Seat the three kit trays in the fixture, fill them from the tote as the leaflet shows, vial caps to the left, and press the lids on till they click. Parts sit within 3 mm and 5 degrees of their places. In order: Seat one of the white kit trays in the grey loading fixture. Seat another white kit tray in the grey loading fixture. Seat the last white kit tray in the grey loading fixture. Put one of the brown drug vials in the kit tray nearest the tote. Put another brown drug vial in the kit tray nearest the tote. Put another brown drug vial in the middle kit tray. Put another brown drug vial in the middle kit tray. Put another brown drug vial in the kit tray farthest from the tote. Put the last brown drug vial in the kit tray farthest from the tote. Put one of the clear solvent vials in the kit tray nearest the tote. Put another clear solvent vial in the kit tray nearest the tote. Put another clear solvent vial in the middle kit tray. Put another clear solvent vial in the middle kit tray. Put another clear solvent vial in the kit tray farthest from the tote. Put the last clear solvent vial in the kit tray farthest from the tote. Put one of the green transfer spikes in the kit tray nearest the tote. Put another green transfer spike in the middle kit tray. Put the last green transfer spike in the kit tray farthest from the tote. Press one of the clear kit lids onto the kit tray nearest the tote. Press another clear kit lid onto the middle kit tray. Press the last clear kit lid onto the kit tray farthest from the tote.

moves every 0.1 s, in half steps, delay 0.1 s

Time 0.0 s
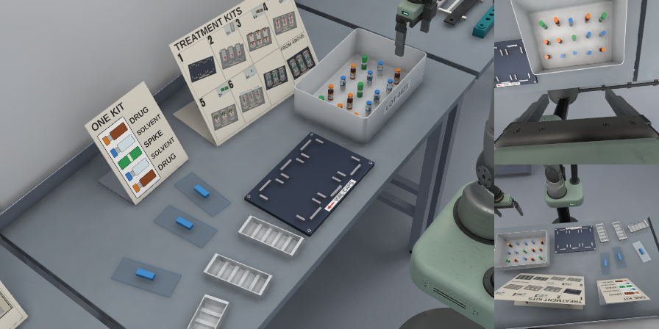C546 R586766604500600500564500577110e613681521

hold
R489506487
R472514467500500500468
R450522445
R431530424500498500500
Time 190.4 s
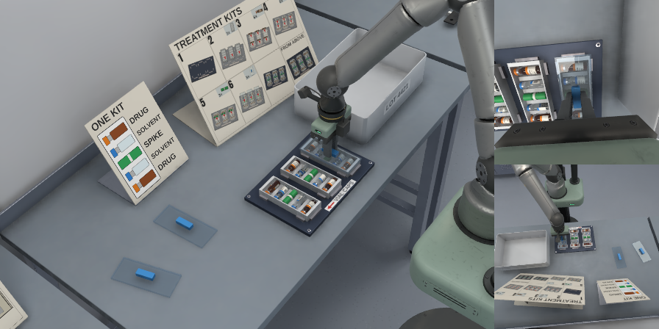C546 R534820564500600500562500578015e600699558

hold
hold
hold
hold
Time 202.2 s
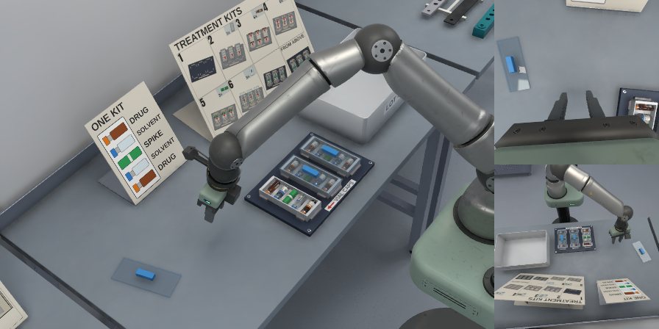C546 R459807505477597512546500589036e551715532

R396502428507490517500e440558437
R396506430505490516500
R399510434504490513500
R409516441504494509500
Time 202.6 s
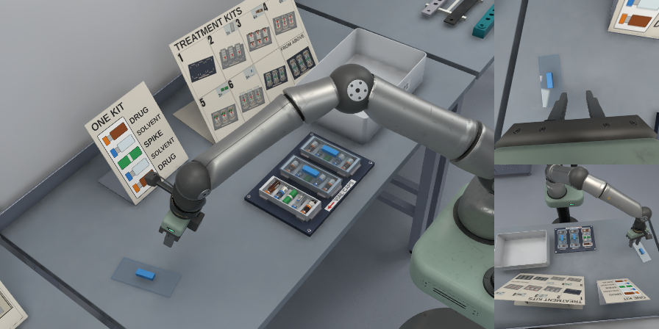C546 R437808489466593514539500592036e538728518

R422524451503496506500
R444528464
R469532482
R485524494
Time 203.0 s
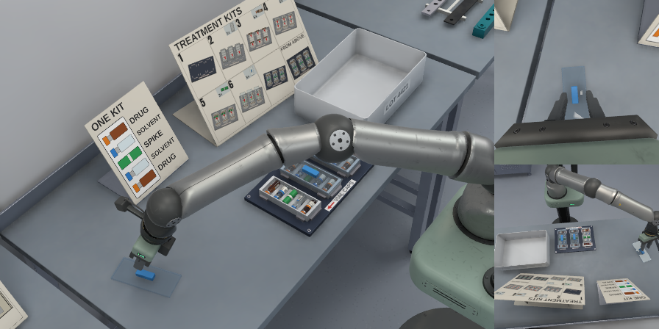C546 R422813479463592515537500593036e529746502

R494512499
hold
hold
hold
R500516500
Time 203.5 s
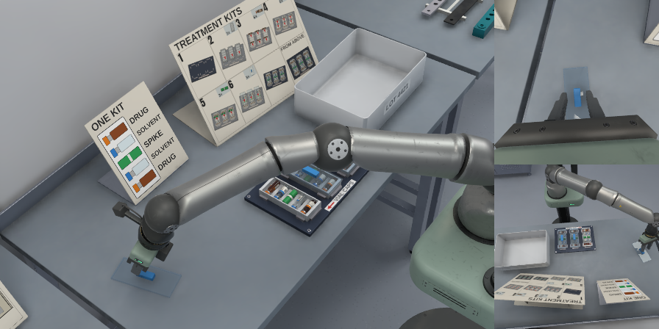C546 R421816478463592515537500593036e528750500

R500532500
R500540500
R500534500
R500524500
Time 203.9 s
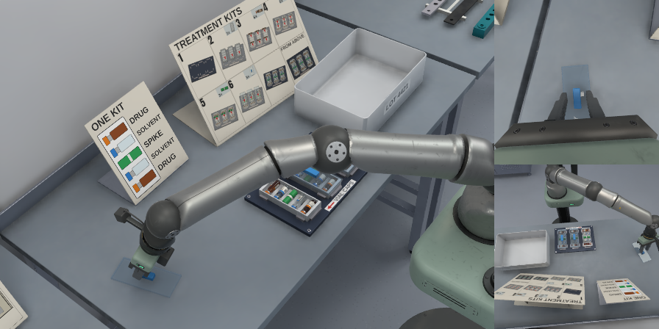C546 R421821478463592515537500593036e527753500

R500516500
hold
R500502500
R500500500500500500464
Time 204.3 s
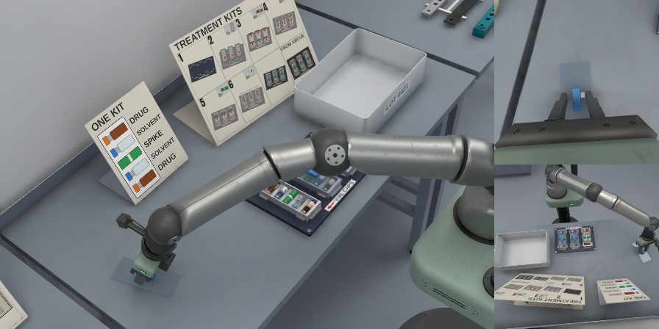C546 R421825478463591515537500593036e527754500

hold
R500502500
hold
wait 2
R508478506
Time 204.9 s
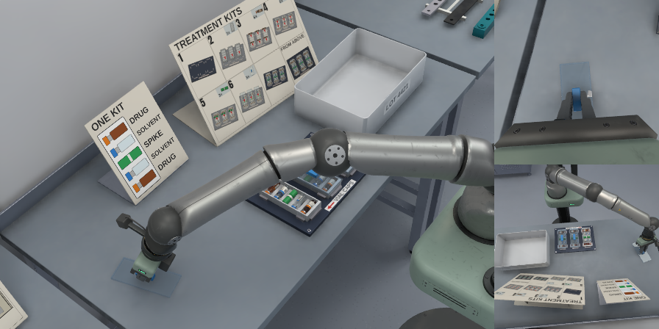C546 R421825478463591515537500593015e527754500

R522454514e514446534
R551448531499502502500e527410561
R579460548500504500500e544392577
R597470561500508500500
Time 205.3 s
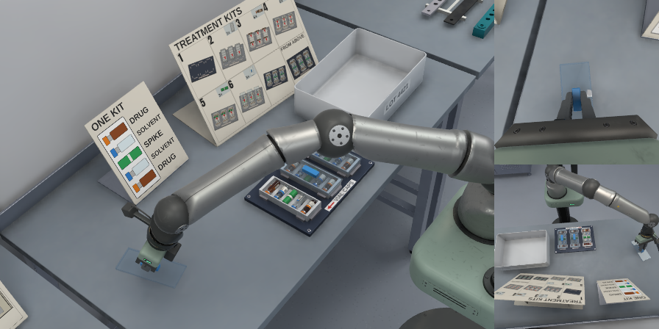C546 R427818482462591515537500593015e530743507

R605480566499512497500
R611488569499514497500
R613492570499516497500e571416541
R613494570499516497500e572424535
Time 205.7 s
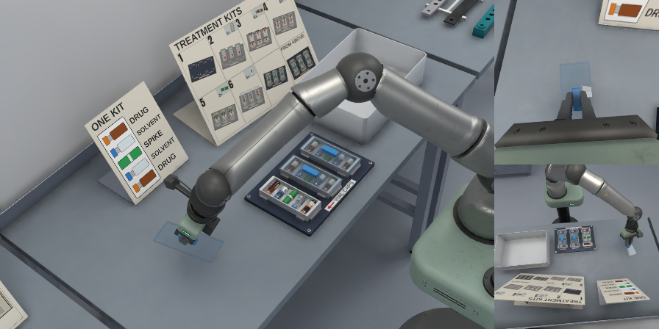C546 R449813496463591518544500590015e544719520

R613494570501514498500e575430525
R612494567501514498500
R612494567499516497500
R609498568499514497500
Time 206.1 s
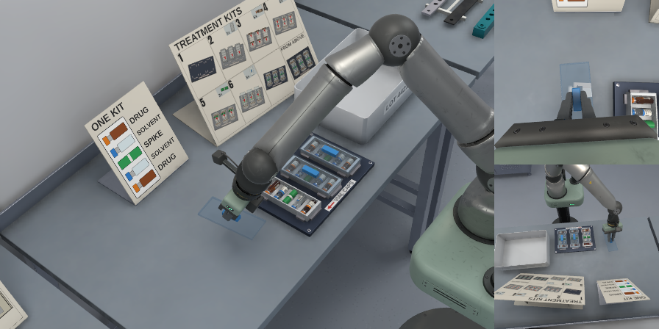C546 R474812511465591522554500584015e560703526

R607500567500512500500
R594502558500510500500e565462500
R579506548
R554512535
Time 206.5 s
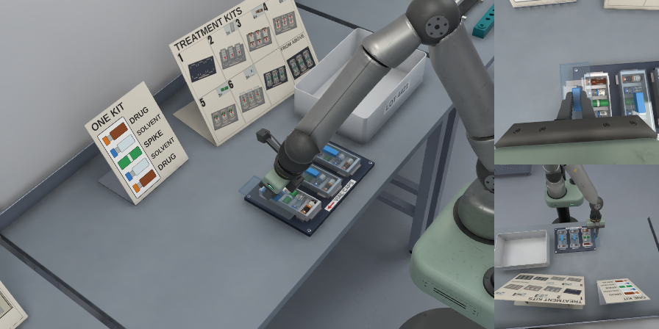C546 R497811525467591525562500579015e576693526

R534518522
R515514510
R505506503
hold
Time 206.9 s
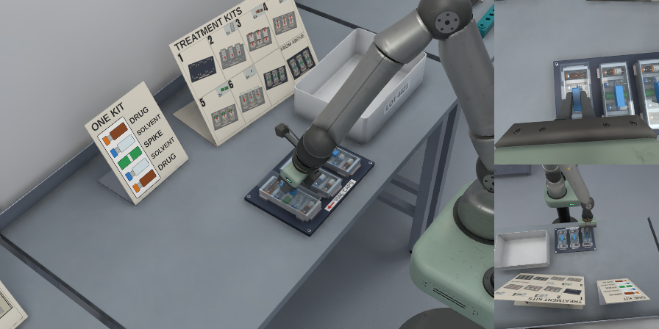C546 R505814531468591525562500578015e580691526

hold
R500504500
R501510498
R501514498
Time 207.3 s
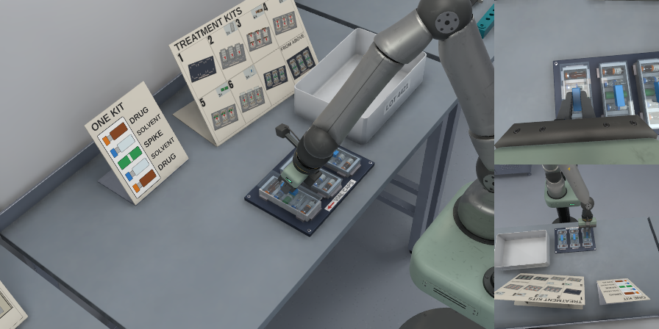C546 R505815530468591525562500578015e580691526

R500514500
R499512502
R500512500
R500510500
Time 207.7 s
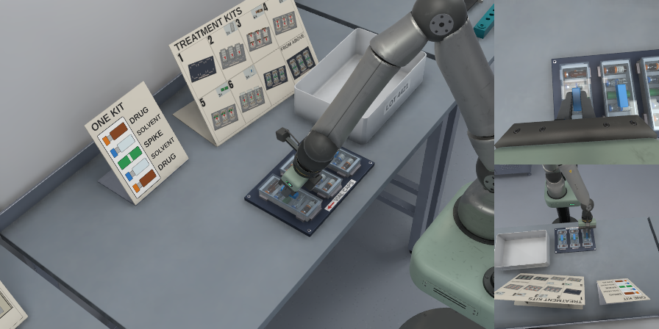C546 R505818530468591525562500578015e578692526

R499512502
R499516502
R499518502
R496520503
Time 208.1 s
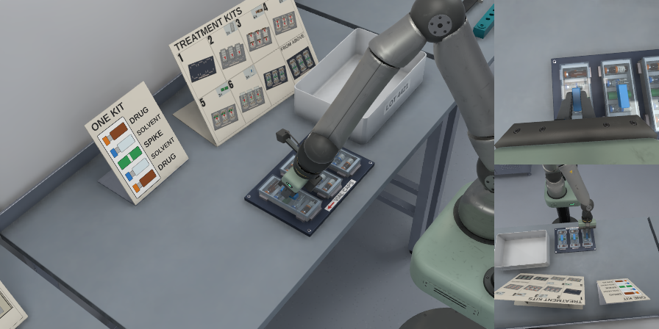C546 R505818530468591525562500578015e577692526

hold
R498516504
R499510502
R500506500
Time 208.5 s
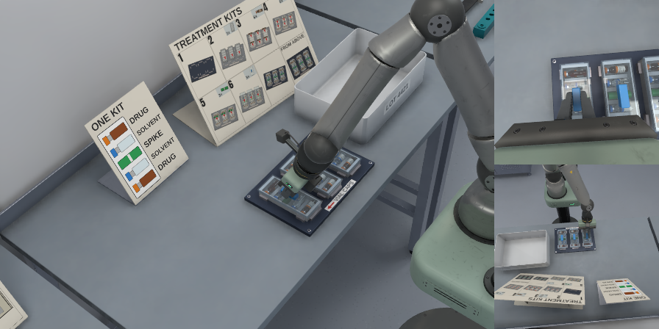C546 R505818530468591525562500578015e577692526

R500502500
hold
hold
R500500500
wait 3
R500500500500500500521
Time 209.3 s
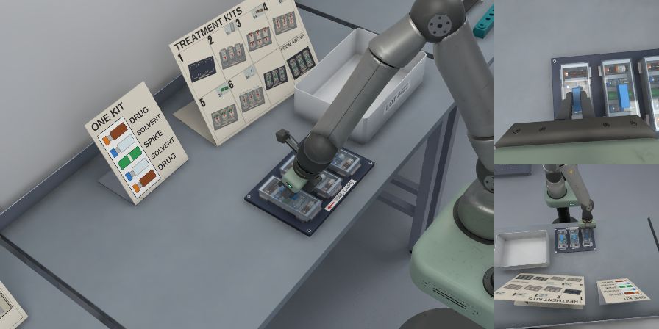C546 R505818530468591525562500578015e577692526

hold
hold
hold
R500498500
R500478500
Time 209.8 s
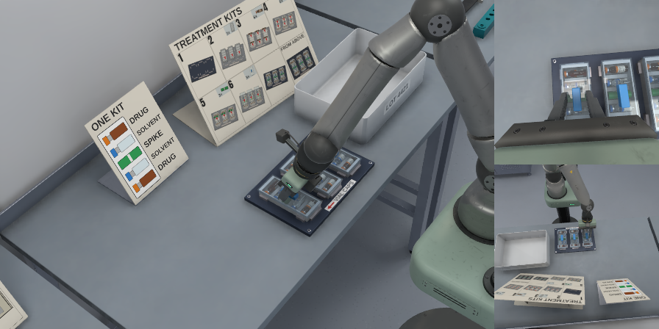C546 R505818530468591525562500578036e577692526

R502452501499502497524
R505436498492502489500
R507432495484500478500
R511432492478500473500
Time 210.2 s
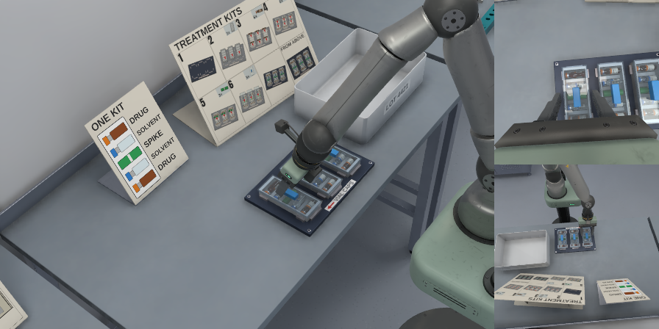C546 R506809530472593524563500578060e584689526

R514428487474500471500e528502537
R518426482474500468500e519506537
R520434483478498473500
R515450485486498484500
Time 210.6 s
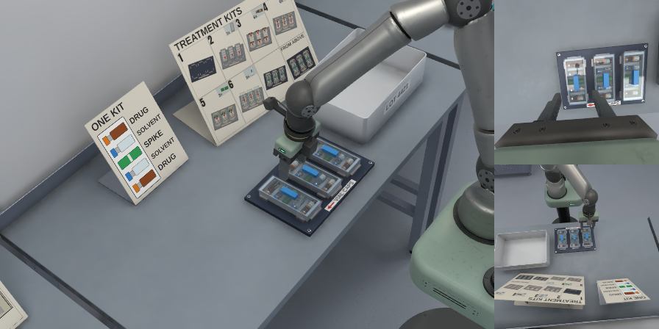C546 R509793528492599507563500578060e591689533

R509472491493500492500
R504490497
hold
hold
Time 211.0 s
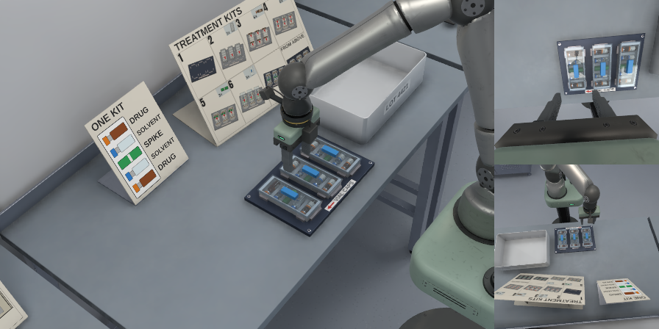C546 R511786525500600500562500578060e592688533

hold
hold
hold
hold
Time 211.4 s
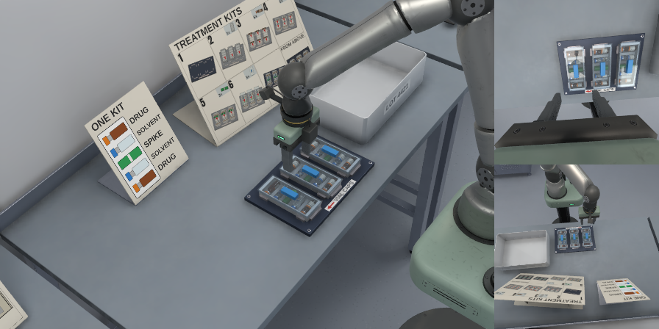C546 R511786526500600500562500578060e592688533

hold
hold
hold
hold
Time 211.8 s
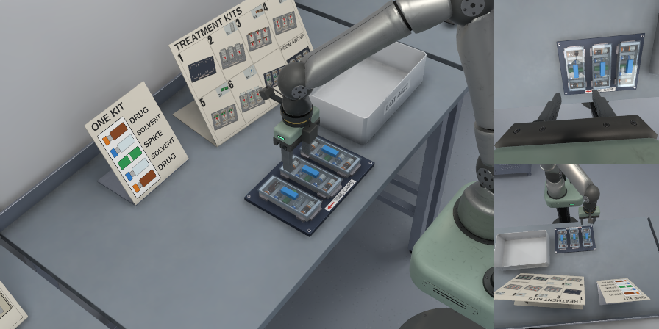C546 R511786526500600500562500578060e592688533

done
